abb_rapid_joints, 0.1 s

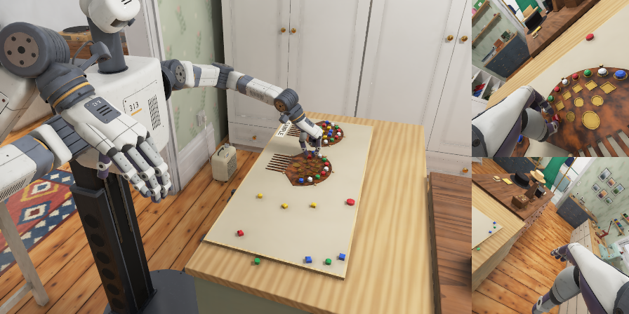R joints 121 83 -70 113 -85 103 -149, 401 -400 442, 0 0 -100, 100 0 0, 96, tips 15 -12 123, 21 106 124, 4 106 125, -13 107 122, -28 104 102. L joints 12 73 -23 105 55 -51 28, 520 441 40, 0 0 -100, -100 -2 0, 6, tips 15 -33 124, 16 -62 125, 7 -45 63, -10 -43 56, -22 -42 50. Torso joints 723. Base. Camera 738 -768 759, -34 78 -52, 92 38 -4
T_ROB_R: MoveAbsJ [120.7,82.6,-69.7,113.4,-85.1,103.3,-148.7], vmax, fine, tool0;
T_ROB_R: g_MoveTo 96.0;
T_ROB_R: Set_thumb [15.0,-12.0,123.1];
T_ROB_R: Set_index [21.1,105.6,124.2];
T_ROB_R: Set_middle [3.9,106.3,125.3];
T_ROB_R: Set_ring [-12.5,106.7,121.6];
T_ROB_R: Set_little [-28.1,104.4,102.2];
T_ROB_L: MoveAbsJ [12.1,72.9,-22.9,104.5,54.7,-50.9,28.0], vmax, fine, tool0;
T_ROB_L: g_MoveTo 5.5;
T_ROB_L: Set_thumb [14.9,-32.8,123.8];
T_ROB_L: Set_index [15.7,-62.0,125.0];
T_ROB_L: Set_middle [6.7,-44.6,62.8];
T_ROB_L: Set_ring [-10.1,-43.1,55.7];
T_ROB_L: Set_little [-21.9,-42.2,50.5];
Set_torso [722.5];
Set_base [0.0,0.0,0.0];

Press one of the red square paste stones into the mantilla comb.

T_ROB_R: MoveAbsJ [120.7,82.5,-69.7,113.3,-85.1,103.2,-148.7], vmax, fine, tool0;
T_ROB_L: MoveAbsJ [15.5,71.1,-23.3,106.5,53.8,-55.5,28.9], vmax, fine, tool0;
T_ROB_L: g_MoveTo 8.9;
T_ROB_L: Set_thumb [14.9,-29.8,123.8];
T_ROB_L: Set_index [15.5,-63.7,125.0];
T_ROB_L: Set_middle [6.7,-44.6,64.8];
T_ROB_L: Set_ring [-10.1,-42.1,57.7];
T_ROB_L: Set_little [-22.0,-41.2,51.4];
Set_base [0.0,-0.1,0.0];
